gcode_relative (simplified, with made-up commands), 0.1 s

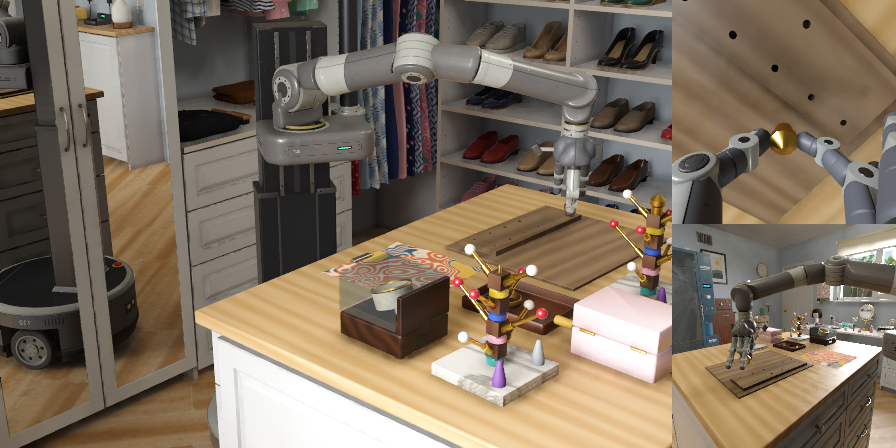R 426 604 81, 0 0 -100, -91 40 0, 25, tips 0 -26 176, 30 108 170, 0 23 178, -30 105 172. Base. Camera 2426 -407 823, -92 19 -34, 21 98 -2

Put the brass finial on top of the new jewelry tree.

G91 G1 X-16.0 Y0.0 Z9.0 A0.1 B-0.1 C1.2 S10.3
